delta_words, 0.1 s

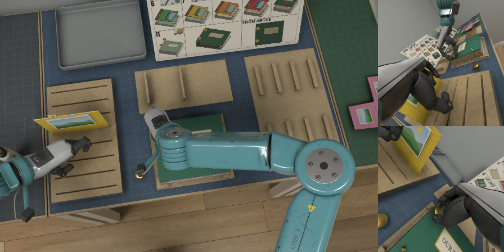R -77 922 267, 1 100 0, -40 0 92, 15, tips 16 31 124, 24 63 125, 6 61 125. L -266 898 197, 30 94 16, -67 33 -67, 27, tips 16 -18 107, 16 -77 107, 6 -43 74. Base. Camera 979, 0 95 30, 100 0 0

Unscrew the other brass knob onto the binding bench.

R right 1 down 1 near 1 ccw 22 close 15t500522492i498489496m500491496 L up 1 close 1t500501500i500500500m500500500 B500500500
